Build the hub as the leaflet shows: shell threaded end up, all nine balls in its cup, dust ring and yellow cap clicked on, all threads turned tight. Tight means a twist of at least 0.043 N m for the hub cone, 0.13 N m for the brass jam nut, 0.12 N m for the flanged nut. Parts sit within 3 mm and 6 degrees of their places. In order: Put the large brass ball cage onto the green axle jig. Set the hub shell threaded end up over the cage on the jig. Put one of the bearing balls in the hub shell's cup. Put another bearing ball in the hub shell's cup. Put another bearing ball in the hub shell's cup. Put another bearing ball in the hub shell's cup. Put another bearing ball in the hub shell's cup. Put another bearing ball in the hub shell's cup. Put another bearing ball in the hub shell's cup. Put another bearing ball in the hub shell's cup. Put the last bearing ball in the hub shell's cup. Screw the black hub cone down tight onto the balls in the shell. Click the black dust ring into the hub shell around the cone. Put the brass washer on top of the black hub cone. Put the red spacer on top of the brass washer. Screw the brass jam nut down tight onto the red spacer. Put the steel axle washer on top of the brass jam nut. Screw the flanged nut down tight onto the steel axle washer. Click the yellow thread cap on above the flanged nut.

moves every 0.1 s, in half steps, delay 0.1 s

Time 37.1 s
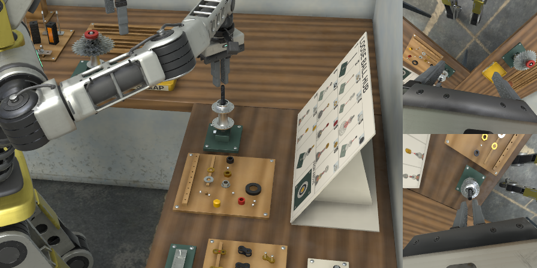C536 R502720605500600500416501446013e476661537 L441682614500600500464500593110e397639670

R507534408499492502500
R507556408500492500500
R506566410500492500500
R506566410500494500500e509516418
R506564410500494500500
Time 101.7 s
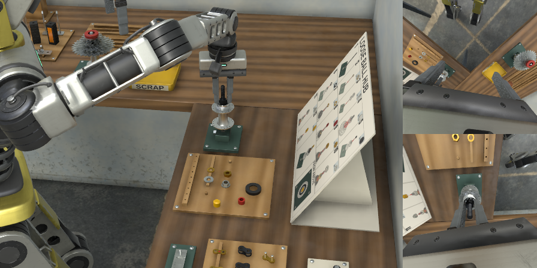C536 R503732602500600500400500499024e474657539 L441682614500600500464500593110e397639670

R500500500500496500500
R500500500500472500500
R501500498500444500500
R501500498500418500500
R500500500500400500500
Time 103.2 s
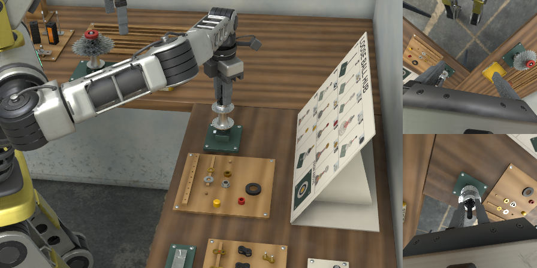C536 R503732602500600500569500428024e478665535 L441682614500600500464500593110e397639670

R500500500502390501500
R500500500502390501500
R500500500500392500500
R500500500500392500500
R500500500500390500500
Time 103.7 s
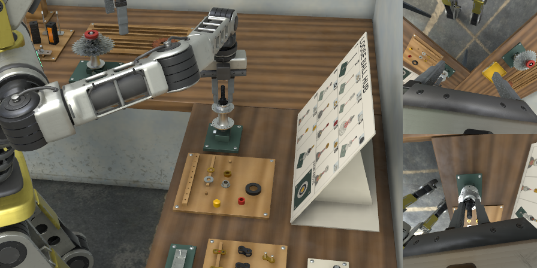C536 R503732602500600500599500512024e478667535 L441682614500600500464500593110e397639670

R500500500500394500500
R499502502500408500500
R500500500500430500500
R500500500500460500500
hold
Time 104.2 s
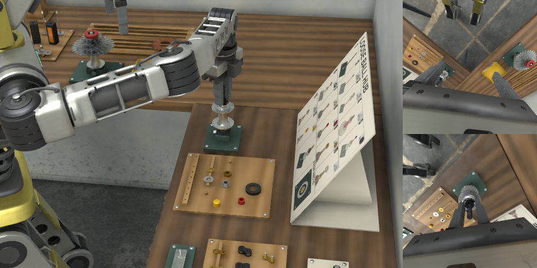C536 R503732602500600500551500586024e479669534 L441682614500600500464500593110e397639670

hold
R500500500500500500484
hold
hold
hold
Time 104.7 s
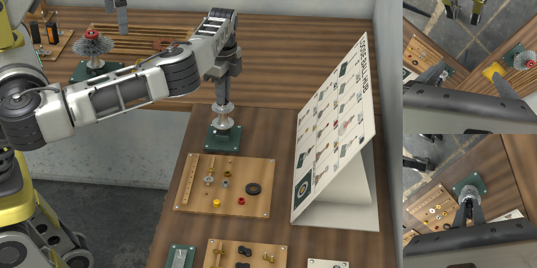C536 R503732602500600500548500588015e479670534 L441682614500600500464500593110e397639670

R500500500500508500500
R500500500500544500500
R500500500500584500500e498488503
R500500500500604500500
R500500500500610500500
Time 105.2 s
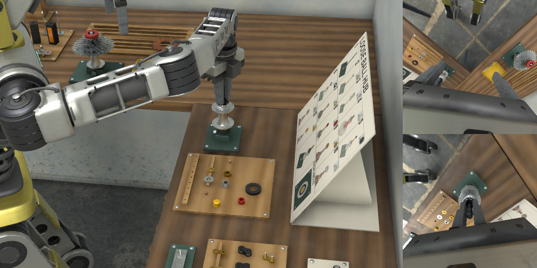C536 R503732602500600500574500568015e479668534 L441682614500600500464500593110e397639670

R500500500500612500500
R500500500500612500500
R500500500500610500500
R500500500500610500500
R500500500500612500500e495484504
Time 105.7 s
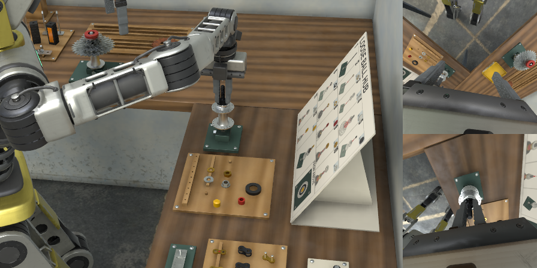C536 R503733602500600500592500461015e478666535 L441682614500600500464500593110e397639670

R500500500500612500500
R500500500499610502500
R500500500499610502500
R500500500500612500500
R500500500500612500500
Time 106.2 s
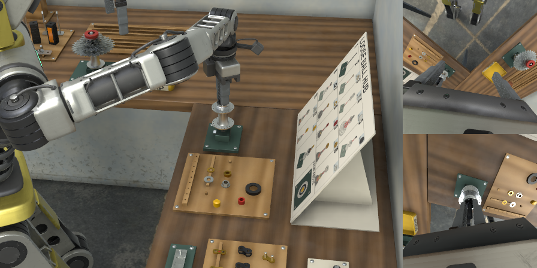C536 R503733602500600500513500401015e477663536 L441682614500600500464500593110e397639670

R500500500500612500500
R500500500500610500500
R500500500499610502500
R500500500499612502500e491484511
R500500500500610500500
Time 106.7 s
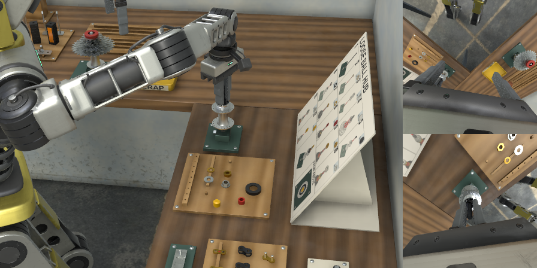C536 R503733602500600500421500439015e476659538 L441682614500600500464500593110e397639670

R500500500498600499500
R500500500500564500500
R501500498500526500500
R501500498
hold
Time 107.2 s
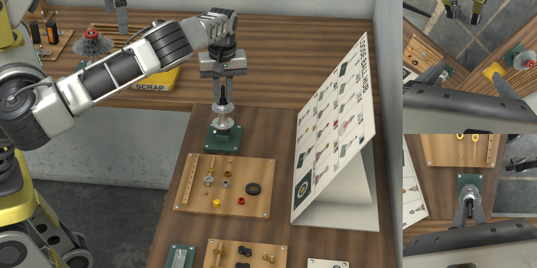C536 R503733602500600500400500491017e475657539 L441682614500600500464500593110e397639670

R501500498500502500510
R501500498500502500508
hold
hold
R500498500
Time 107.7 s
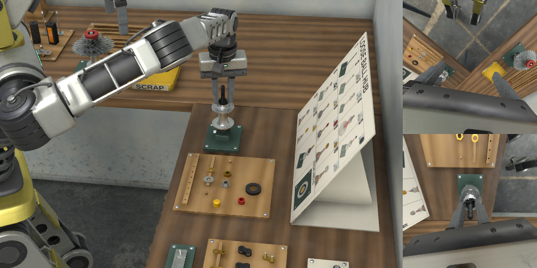C536 R503733602500600500400500492025e475657538 L441682614500600500464500593110e397639670

R501488489
R502478476
R506472453
R511474431499502502523
R519498419499504502500
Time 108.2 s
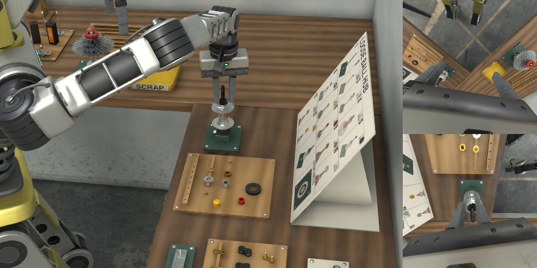C536 R505727592500600500400500493027e476652529 L441682614500600500464500593110e397639670

R523528417500504500500
R527548419500504500500
R527556421
R526558423500504500500
R526558423500504500500e513536443
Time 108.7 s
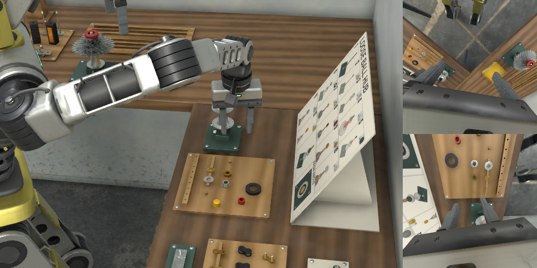C536 R511738572500600500400500496048e479654515 L441682614500600500464500593110e397639670

R528556424500504500500e513550439
R526556428e509548443
R523550437e504536456
R519542449e502532467
R512532466498502499500e502532476
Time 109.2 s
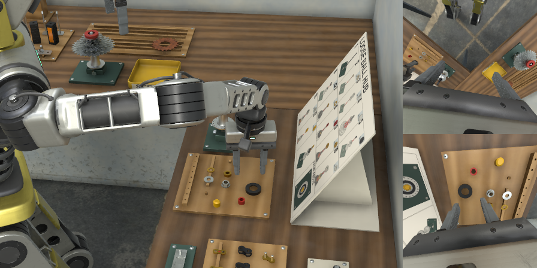C536 R518752553500600500400500498048e482664500 L441682614500600500464500593110e397639670

R506522481e502526485
R503512490
hold
hold
hold
R500508500
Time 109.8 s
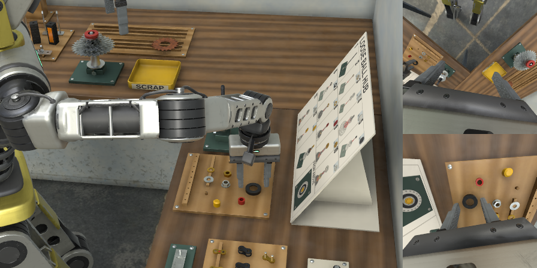C536 R519756549500600500400500499048e482670496 L441682614500600500464500593110e397639670

R500516500
R500518500
R499514502
R499510502
R500504500
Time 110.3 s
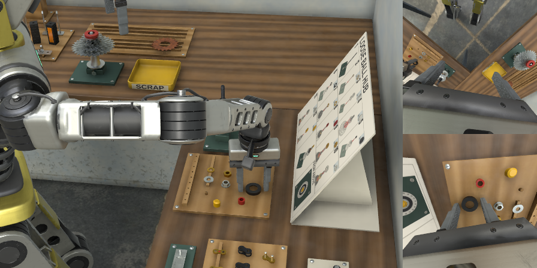C536 R519760549500600500400500499048e482671497 L441682614500600500464500593110e397639670

hold
R500500500500500500479
hold
hold
hold
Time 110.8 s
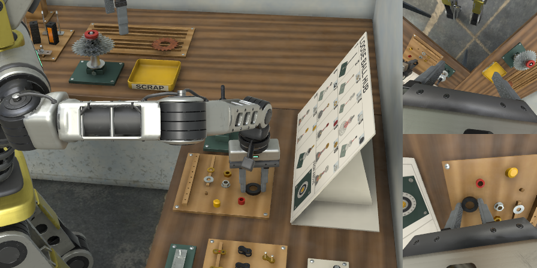C536 R519760549500600500400500499035e482672497 L441682614500600500464500593110e397639670

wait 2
R499486506500496500500
R496470516500490500500
R491456534500472500500
R485450549500454500500
R482442561500444500500
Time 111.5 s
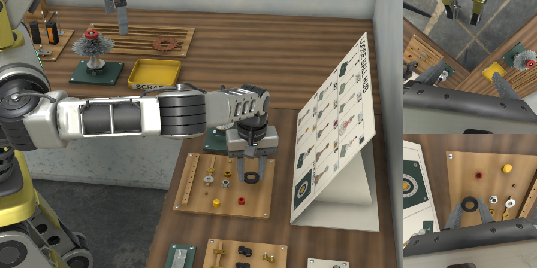C536 R517752556500600500402500479035e482668500 L441682614500600500464500593110e397639670

R477438570500442500500
R477436574500442500500
R477436574499440502500
R478436572500440500500
R478438572502440501500
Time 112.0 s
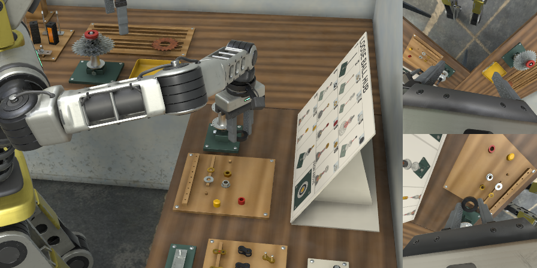C536 R512736574500600500425500434035e482663509 L441682614500600500464500593110e397639670

R479438575502440501500
R479436575500442500500
R478438572500450500500
R477446570500460500500
R481468558500474500500
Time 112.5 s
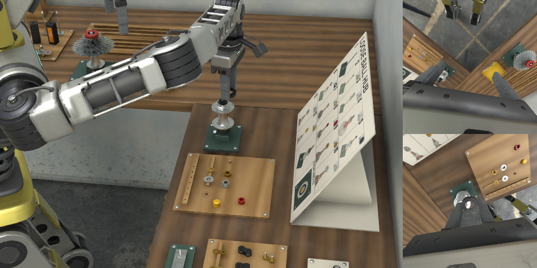C536 R505718596500600500470500405035e478658529 L441682614500600500464500593110e397639670

R487492543
R493514526
R497526510
R501536503
R502540501
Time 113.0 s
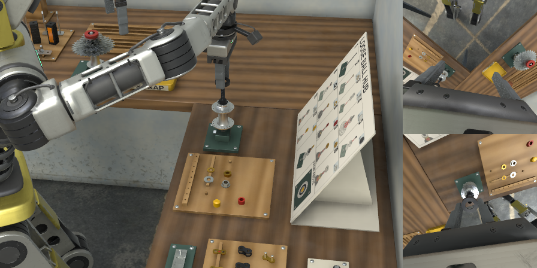C536 R503720602500600500475500403035e477660535 L441682614500600500464500593110e397639670

R500540500
R500536500
R501528498501498498500
R500520500
R500514500500500500500
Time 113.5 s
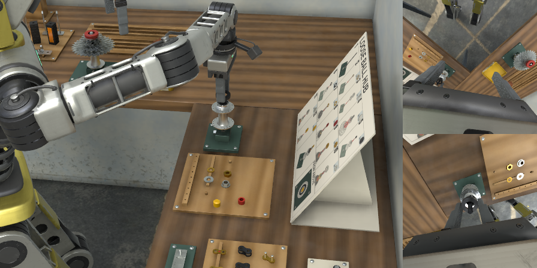C536 R503730602500600500475500403035e478664535 L441682614500600500464500593110e397639670

R500512500
hold
hold
hold
R500504500
R500508500
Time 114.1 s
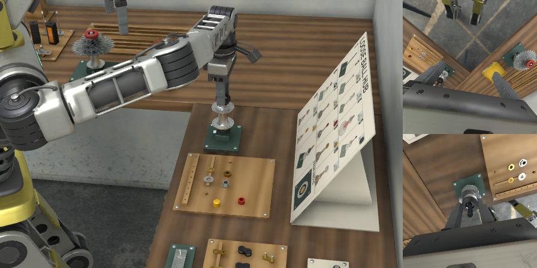C536 R503731602500600500475500403035e478666535 L441682614500600500464500593110e397639670

R498510499
R498510499
hold
hold
hold
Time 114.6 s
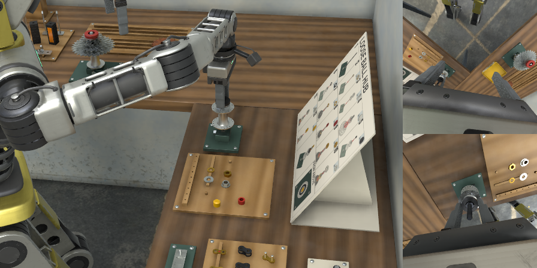C536 R503733602500600500475500403035e478666535 L441682614500600500464500593110e397639670

R500510500
R500518500
R500524500
R500532500e499506506
Re500508504
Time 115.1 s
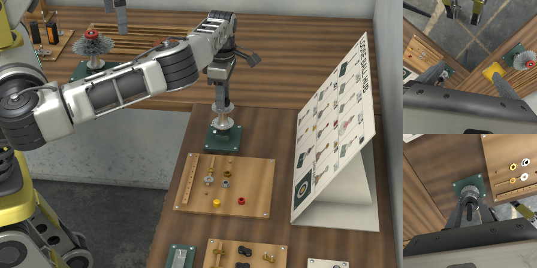C536 R503734602501600500475500403035e478667535 L440682614500600500464500593110e397639670

R500532500
hold
hold
R500522500
R500512500
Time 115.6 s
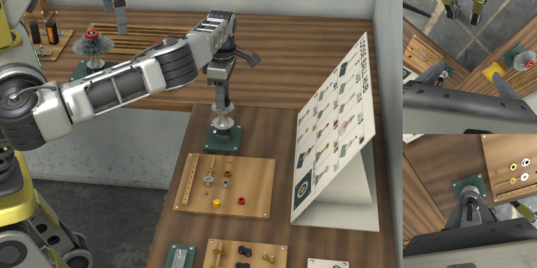C536 R503734602501600500475501403035e478666536 L440682614500600500464500593110e397639670

R500502500
R500496500
R500494500
hold
hold
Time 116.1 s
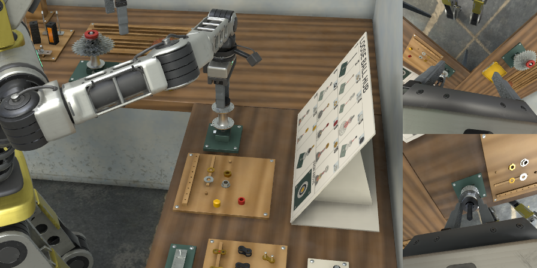C536 R503733602500600500475500403035e478666535 L441682614500600500464500593110e397639670

hold
R500496500
R500494500
R500502500
R500510500
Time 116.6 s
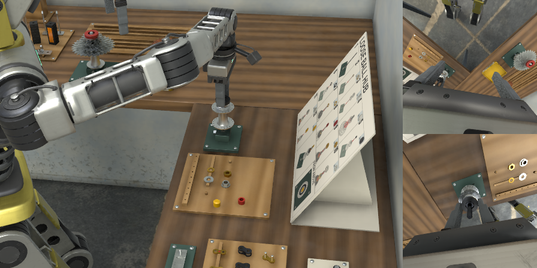C536 R503733602500600500475500403035e478665535 L441682614500600500464500593110e397639670

hold
R500504500500500500510
R500502500500500500507
hold
hold
